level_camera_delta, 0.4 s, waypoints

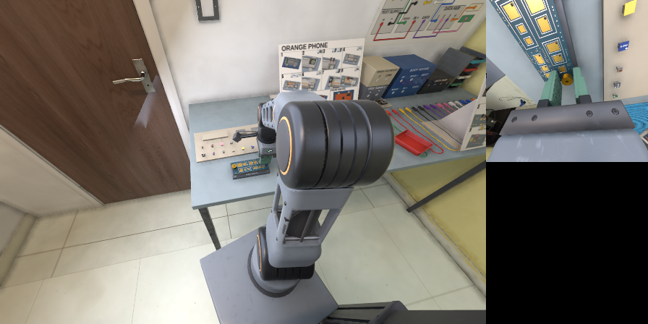R 79 505 438, 0 100 0, -11 0 99, 23. Base. Head -27 51. Camera 545, 0 77 64, 100 0 0

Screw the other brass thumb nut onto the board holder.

R500500500500450499488 B500500500 E501499
